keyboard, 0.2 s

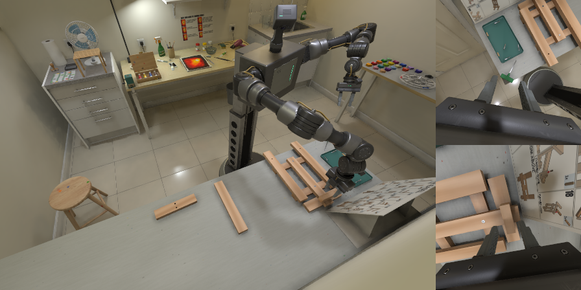R 535 857 497, 0 100 0, 38 0 -92, 44. L 730 688 971, -2 91 -42, -95 11 28, 46. Base. Camera 975, -1 73 69, 100 2 0

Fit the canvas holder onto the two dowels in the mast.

R> a1 r8
